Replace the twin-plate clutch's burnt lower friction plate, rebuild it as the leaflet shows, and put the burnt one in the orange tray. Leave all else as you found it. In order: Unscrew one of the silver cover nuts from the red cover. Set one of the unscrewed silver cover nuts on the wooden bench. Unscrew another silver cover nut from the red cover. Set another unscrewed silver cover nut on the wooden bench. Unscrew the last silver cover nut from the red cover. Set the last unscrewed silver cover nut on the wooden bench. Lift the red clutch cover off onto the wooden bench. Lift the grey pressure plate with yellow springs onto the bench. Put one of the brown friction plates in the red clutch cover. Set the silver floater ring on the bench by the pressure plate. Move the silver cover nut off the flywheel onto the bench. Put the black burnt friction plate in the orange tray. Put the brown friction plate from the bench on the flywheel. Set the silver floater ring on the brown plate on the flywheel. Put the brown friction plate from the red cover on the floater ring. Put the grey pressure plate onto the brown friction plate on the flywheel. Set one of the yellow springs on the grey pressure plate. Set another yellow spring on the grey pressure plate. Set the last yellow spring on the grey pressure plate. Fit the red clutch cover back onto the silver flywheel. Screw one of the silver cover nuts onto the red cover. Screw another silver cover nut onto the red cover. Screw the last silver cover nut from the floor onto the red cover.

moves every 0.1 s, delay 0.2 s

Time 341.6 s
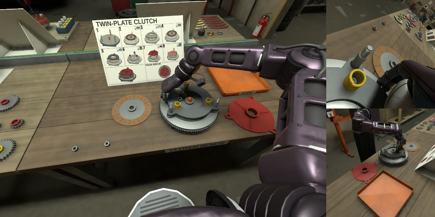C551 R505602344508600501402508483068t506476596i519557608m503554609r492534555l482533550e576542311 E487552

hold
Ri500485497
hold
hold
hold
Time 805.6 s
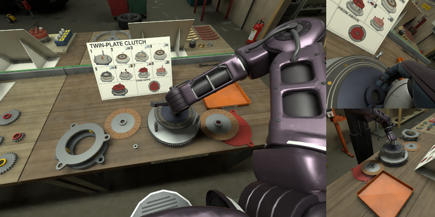C551 R510612340499600501522499598032t512517604i519562605m506561605r492536547l482535542e562532316 E487552

R499487498
R499487499
R499488499e501491497
R499490499e500492498
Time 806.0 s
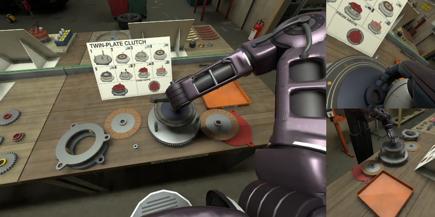C551 R510608340499600501522499598032t512517604i519562605m506561605r492536547l482535542e563530315 E487552

R499492499e501495498
Re501498499
hold
hold
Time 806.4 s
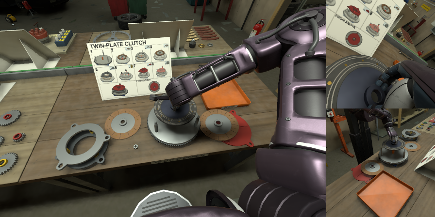C551 R510606340499600501522499598032t512517604i519562605m506561605r492536547l482535542e563527314 E487552

hold
hold
hold
R499501498t502513494i500489497m499490497
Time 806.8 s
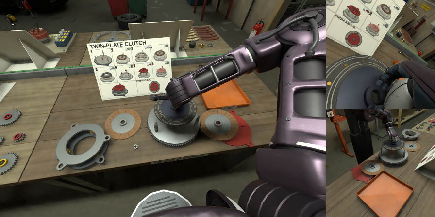C551 R510606340499600501522499598013t513529602i519554604m506554603r492536547l482535542e563528314 E487552

Rt502510496
Rt498487508i501503503m500503505r500498508l501498508
Rt498488507i500501502m501504505
Rt498492505i500499501m501502504l500499506
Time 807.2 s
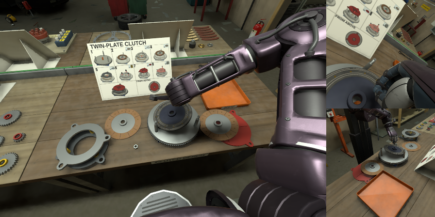C551 R510606340499600501522499598000t515542599i520547604m505543601r492535549l482534544e563528314 E487552

Rt499500502i500496500m500498501
Rt500498501i500501501m500502501
R498500500499500499500t500482500i500517500m500518500
R495502501499501497500t500476500i500520500m500522500
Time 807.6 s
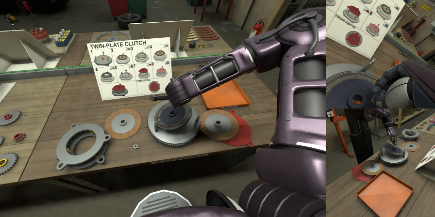C551 R510606340499600501522499598000t513533604i520547605m505546605r492534555l482533550e563528314 E487552

R492504502498503495500i500518500m500519500e478494506
R489506503497504492500i500510500e466489507
R489508504496505490500t500496500e459488507
R490510503496505488500e456491506
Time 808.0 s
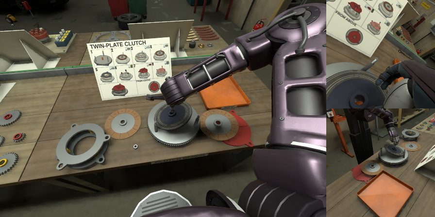C551 R508607341504600499525500597043t512512605i520567606m505568605r492534555l482533550e559527316 E487552

R492512503496506488500e456494504
R494514502495506488500e458498503
R497513501495505489500e466503502
R499513499496504490500
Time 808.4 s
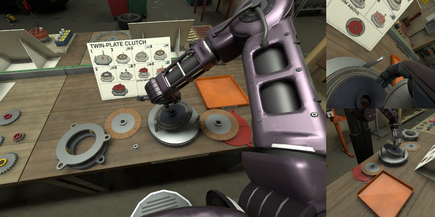C551 R505612342521597490533502594048t512509605i520570606m506570606r492534555l482533550e537523319 E487552

R501511498497503492500
R501507498498503495500
R501503498
R500501498
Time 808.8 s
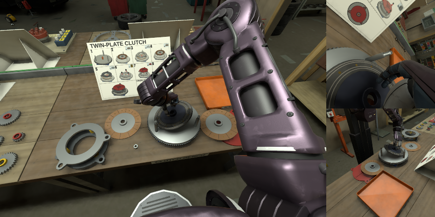C551 R506616342531594484538503592048t512509605i520570606m506570606r492534555l482533550e530525319 E487552

R500500499501500499500
hold
R499499499
R499500498
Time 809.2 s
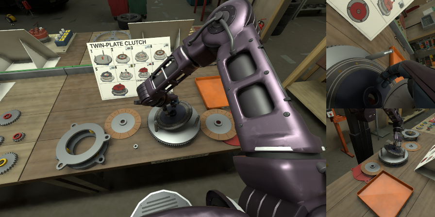C551 R506617342532593484539502592048t512509605i520570606m506570606r492534555l482533550e529526320 E487552

R500501498501499499500
R501503498502499498500
R502504498
R502504498
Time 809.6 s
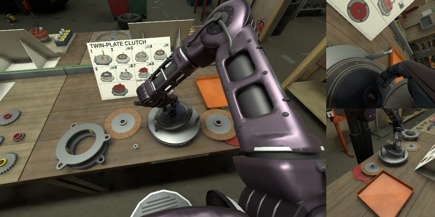C551 R506617342533593485538501592048t512509605i520570606m506570606r492534555l482533550e529527320 E487552

R501504498
R500504498
R500503498
R500503498
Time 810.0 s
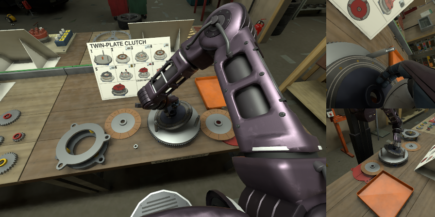C551 R507619341534593486538500592048t512509605i520570606m506570606r492534555l482533550e528528320 E487552

R501503498
hold
Rt501500500
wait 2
Rt501505500i500495500m500495500
hold
Ri500495500
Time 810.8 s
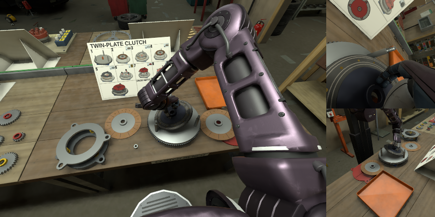C551 R507620341534593486538500592048t512509604i520570606m505570605r492534555l482533550e529528321 E487552

Ri500495500m500495500
R501503499t501505500i500494500m500495500
Rt501501500i500494500m500495500
Rt501500500i500499500m500495500
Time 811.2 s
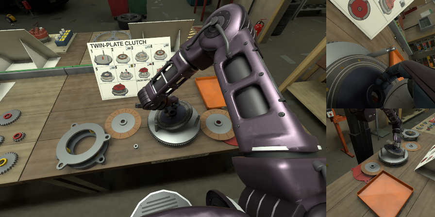C551 R507620341534593486538500592042t512510604i520564606m505566605r492534555l482533550e529528321 E487552

Rm500495500
Rt501502500i500497499m500499500
Rt501507500i499495499m500498499l500500499
Rt501512499i499493499m500496499r500500497l500500498
Rt501514499i499492499m500495499l501500498
Rl501500498
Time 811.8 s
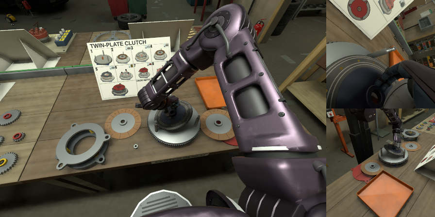C551 R507620342534593486538500592039t512509604i520561605m505561605r492534555l482533550e529528320 E487552

Rt501513498i499491498m500494498r500500498l501500498
Rm500493498r500500498l500500498
hold
Rr500500498l500500498
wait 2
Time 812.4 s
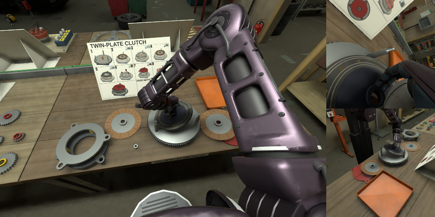C551 R507620342534593486538500592034t512513604i520559605m505559605r492534549l482533545e529528320 E487552

R500502497r500501498l500501499
R500500497
R500499497
R499497498
R499496498r499501499l500501499
R498495499
R498494499
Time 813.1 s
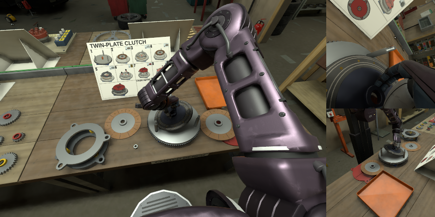C551 R507619341534593486538500592034t512513604i520559605m505559605r492535548l482534544e529528320 E487552

R498493499
R499493499
R499494499i499491498m500497499
R499497499t501508499i500493499m500498500
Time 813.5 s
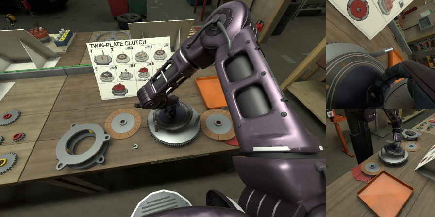C551 R507618341534593486538500592033t513513604i520559605m505558605r491536547l482535543e529527320 E487552

Rt500502500i500497500m500498500r500500501
Rt500502500i500497500m500497500l500500501
Rt500500501i500499501m500498501r500498508l500498507
Rt500501501i501499501m500498501
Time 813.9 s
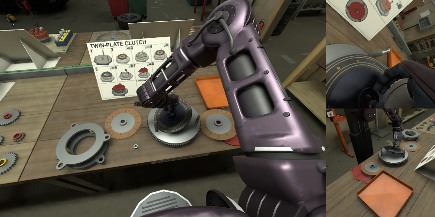C551 R507617341534593486538500592015t513524603i519550604m505553604r491536548l482535543e529526320 E487552

Rt499501501i501504501m500497501
Rt500503501m500496501
Rt500503500m500496500
Rt500504500m500501500
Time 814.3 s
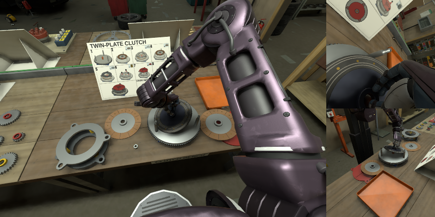C551 R507617341534593486538500592013t513525604i520550605m505551605r491534555l482533550e529526320 E487552

Rt500505500
Rm500501500
Rt500504500
Rt500504500
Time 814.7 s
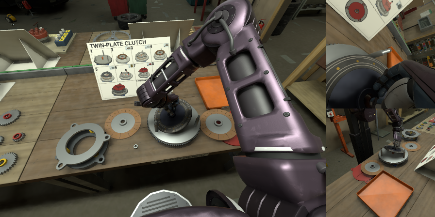C551 R507617341534593486538500592010t513529604i520553605m505550605r491534555l482533550e529526320 E487552

Rt500504500
Rt500504500
Rt500502499i499498500m500498500
R499499499i499499500m500499500
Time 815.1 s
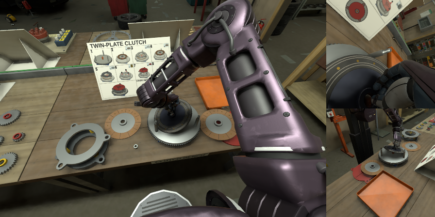C551 R507617341534593486538500592005t513535604i520553605m505550605r491534555l482533550e529526320 E487552

R499497500501501500500t499486502i500510502m500511502
R499495501502502500500t499465503i501527502m500524503
R499491503504503500500t500457499i500531499m500535500
R500490504505505500500t500467497i500524497m500529498e496493498
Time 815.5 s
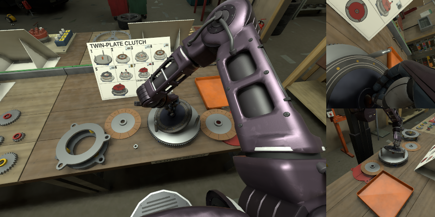C551 R507616341534593486539500592008t513534604i520555606m505552606r491534555l482533550e529526320 E487552

R501490506506506500500e495493497
R502491507507507499500i500507498m500506498e495495498
R504494508507507499500e495497499
R506497509507506499500e495499499
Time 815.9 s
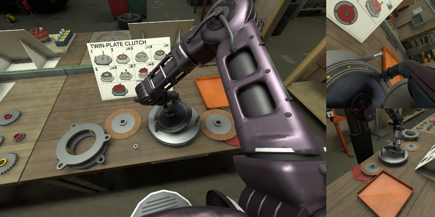C551 R507613344533594490545494589081t512491604i520585606m505588606r491534555l482533550e528524319 E487552

R507501508506505500500e497502500
R507502507506505500500e498503501
R506503505504504500500e498503501
R504503503503503499500
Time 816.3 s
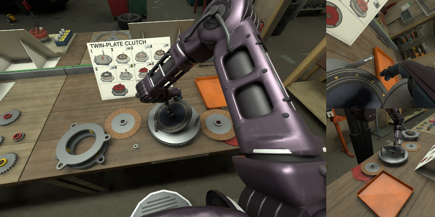C551 R510612348533594496553485583081t512490603i520589604m505589605r491534555l482533550e527523319 E487552

hold
hold
hold
hold
